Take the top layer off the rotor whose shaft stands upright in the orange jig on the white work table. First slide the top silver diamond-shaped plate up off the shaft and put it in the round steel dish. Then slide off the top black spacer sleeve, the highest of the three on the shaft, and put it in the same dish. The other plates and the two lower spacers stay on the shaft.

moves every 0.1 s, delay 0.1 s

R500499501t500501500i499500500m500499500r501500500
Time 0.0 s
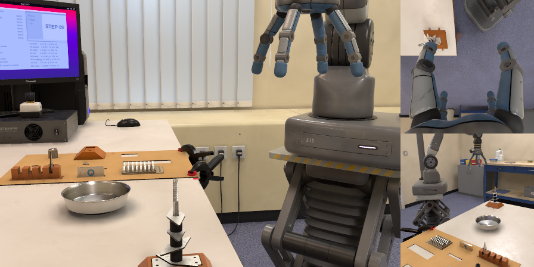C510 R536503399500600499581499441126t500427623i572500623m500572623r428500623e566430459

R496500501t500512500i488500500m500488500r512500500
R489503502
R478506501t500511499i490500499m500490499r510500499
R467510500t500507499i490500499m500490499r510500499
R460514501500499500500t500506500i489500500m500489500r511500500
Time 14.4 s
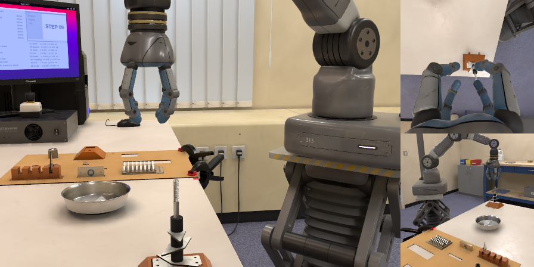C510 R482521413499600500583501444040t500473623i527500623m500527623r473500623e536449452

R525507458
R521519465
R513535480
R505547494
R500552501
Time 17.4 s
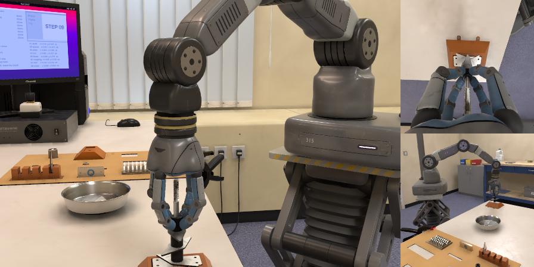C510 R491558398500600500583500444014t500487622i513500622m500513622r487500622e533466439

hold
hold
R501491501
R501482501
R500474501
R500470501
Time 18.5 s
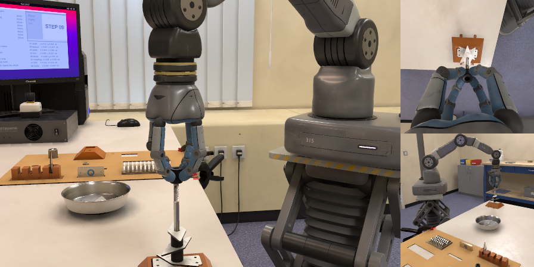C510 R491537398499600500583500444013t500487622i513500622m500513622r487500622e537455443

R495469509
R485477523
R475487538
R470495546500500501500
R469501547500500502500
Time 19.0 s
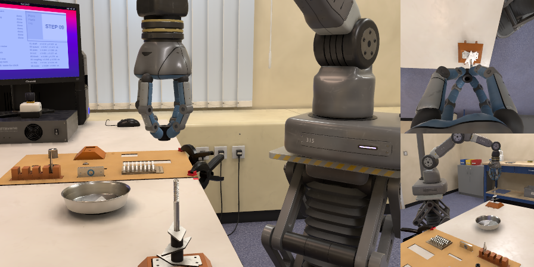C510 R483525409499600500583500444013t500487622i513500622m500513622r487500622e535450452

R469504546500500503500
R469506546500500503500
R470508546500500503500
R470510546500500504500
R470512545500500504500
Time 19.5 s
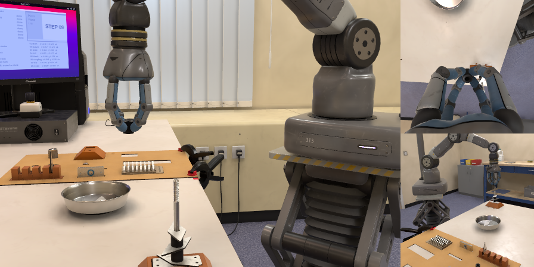C510 R465529434494600499583504444013t500487622i513500622m500513622r487500622e527452462

R471514544500500504500
R471516543500500504500
R472519543500500504500
R473522542500500503500
R473525540500501503500
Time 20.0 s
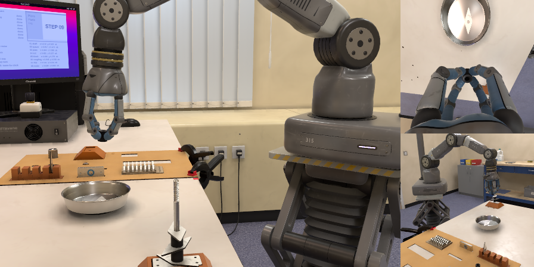C510 R449538457488599499582509444013t500487622i513500622m500513622r487500622e518461473

R475531537500501504500
R478535533500500504500
R484536525
R490534516500500502500
R496526507500500502500
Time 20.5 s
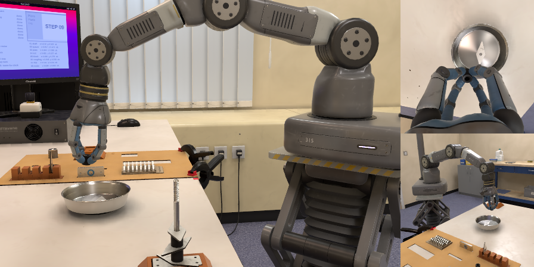C510 R437557474484599499582513444013t500487622i513500622m500513622r487500622e511480480

R499516503
R500507501
Rt500512493i483499491m500483491
R501499500
hold
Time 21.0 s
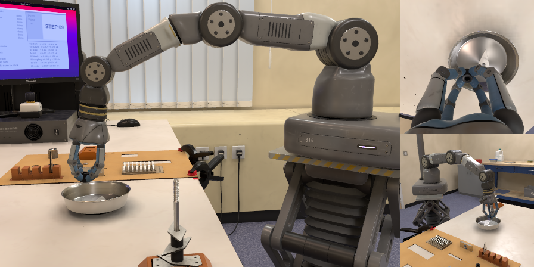C510 R436563475482598499582514444013t500487622i513500622m500513622r487500622e510483480

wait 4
R501498500
hold
R501499500
hold
hold
R501507501
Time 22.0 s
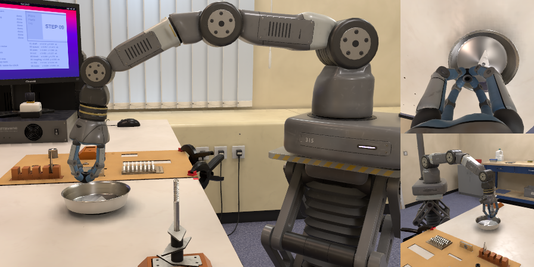C510 R436563475482598499582514444013t500487622i513500622m500514622r487500622e510483480

R502516501
R502520501
R501520501
R500516500
R501511500
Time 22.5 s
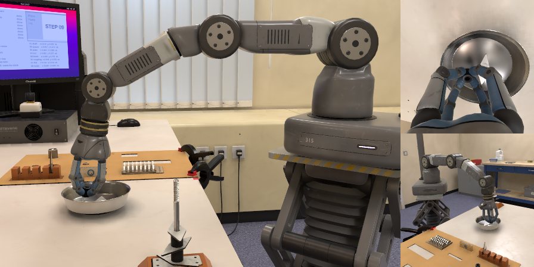C510 R436573475483598499582514444013t500487622i513500622m500514622r487500622e509491480

R501505500
hold
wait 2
Rt500506497i491500496m500491496r510500496
Rt500499500i499500500m500499500r501500500
Rt500498500i502500500m500502500r498500500
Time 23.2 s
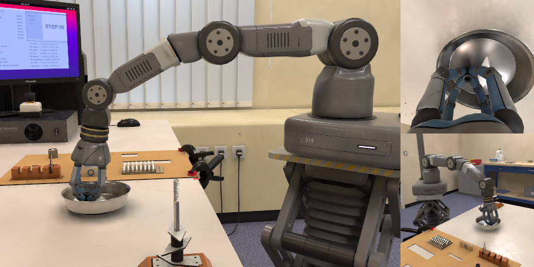C510 R436575475482598499582514444014t500487622i514500622m500514623r486500623e509493480

Rt500496500i504500500m500504500r496500500
Rt500493500i508500499m500508499r492500499
Rt500492501i508500500m500508500r491500500
Rt500495500m500506500r494500500
Rt500498501i503500501
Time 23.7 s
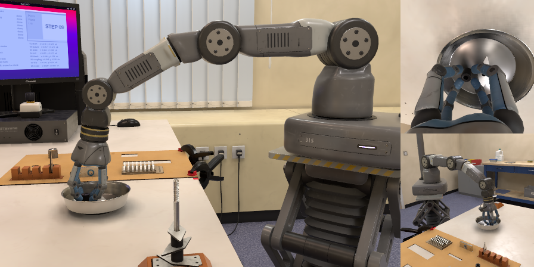C510 R436575475482598499582514444030t500478623i521500622m500521623r478500623e509492480

hold
hold
R501490501t500487500i512500500m500512500r487500500
R501480501
R501466501500500499500m500511500
R501455501500500498500
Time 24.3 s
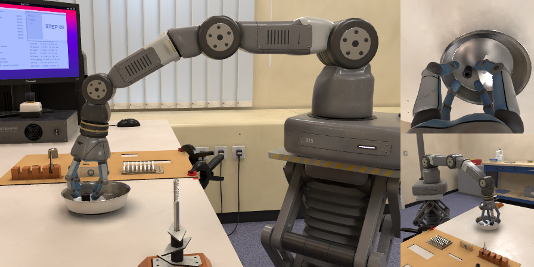C510 R436569475483598499582514444052t500466623i532500623m500532623r467500623e510486480

R501451501500500497500
R501453500500500497500i501500500
R501464500500500497500
R501476500
R501488501
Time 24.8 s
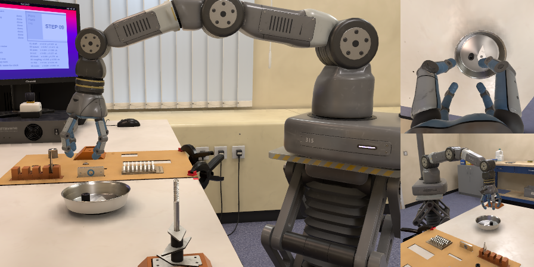C510 R436547475487599499582510444058t500464623i535500623m500536623r464500623e511478480

hold
hold
hold
hold
hold
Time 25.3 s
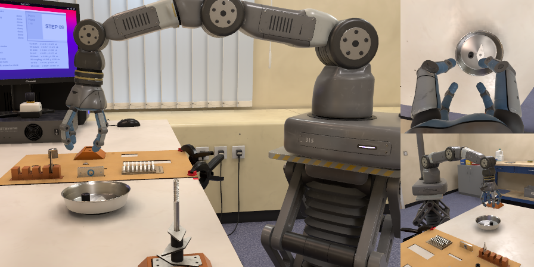C510 R436545475487599499582510444058t500464623i535500623m500536623r464500623e511478480

hold
hold
hold
hold
hold
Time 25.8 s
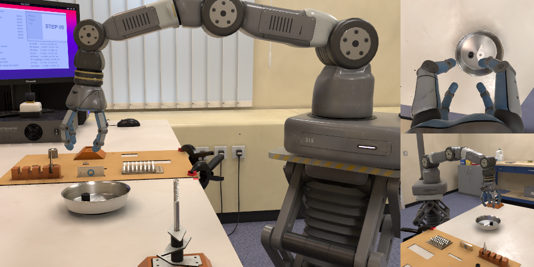C510 R436545475487599499582510444058t500464623i535500623m500536623r464500623e511478480

done
